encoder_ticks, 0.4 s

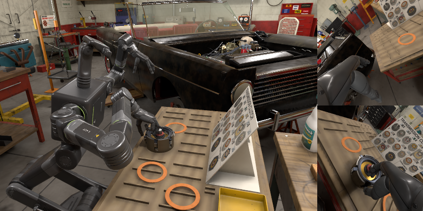R joints 104 39 -72 141 -112 97 -100, 386 -75 90, 0 0 -100, 95 30 0, 36, tips 15 22 124, 24 71 125, 6 76 126, -10 40 66, -21 39 59. L joints -1 84 79 124 103 -115 31, 291 412 252, 0 0 -100, -100 0 0, 96, tips 15 12 123, 21 -106 124, 4 -106 125, -13 -107 122, -28 -104 102. Torso joints 146. Base. Camera 556 -1014 642, -11 91 -40, 99 11 -3
3228,2489,1230,3649,773,3147,910,36,15,22,124,24,71,125,6,76,126,-10,40,66,-21,39,59,2040,3003,2944,3460,3224,736,2405,96,15,12,123,21,-106,124,4,-106,125,-13,-107,122,-28,-104,102,146,0,0,2048

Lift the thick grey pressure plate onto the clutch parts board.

3242,2487,1243,3641,796,3152,905,34,15,22,124,23,72,125,6,72,125,-10,40,66,-21,39,60,2040,3003,2943,3460,3224,736,2405,96,15,12,123,21,-106,124,4,-106,125,-13,-107,122,-28,-104,102,146,0,0,2048
